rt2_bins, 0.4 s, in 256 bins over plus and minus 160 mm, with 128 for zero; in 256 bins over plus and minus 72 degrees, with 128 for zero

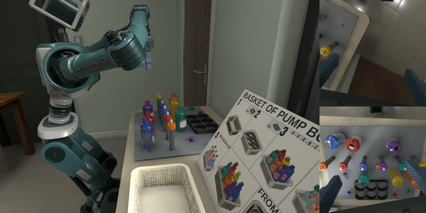R 351 -225 1142, 0 0 -100, 0 100 0, 110. L 403 109 1116, 0 0 -100, 0 100 0, 110. Base. Camera 131 -1016 1241, 32 89 -34, 94 -35 -4

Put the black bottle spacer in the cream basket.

0 128 128 128 128 128 128 0 128 128 128 128 128 128 0 127 123 147
